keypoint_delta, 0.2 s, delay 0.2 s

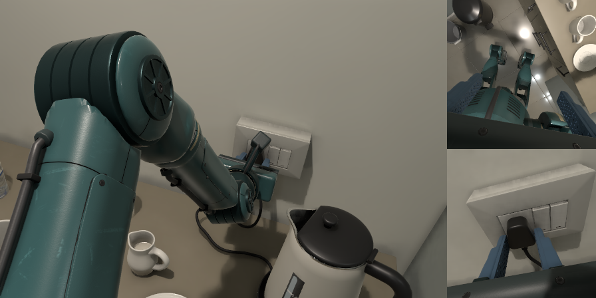R 102 454 581, 29 32 90, 95 0 -31, 37. L -350 180 124, 0 100 0, 89 0 46, 110. Camera 640, 5 59 80, 100 -9 0

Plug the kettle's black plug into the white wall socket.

R505491516535512484464512507 L500500501
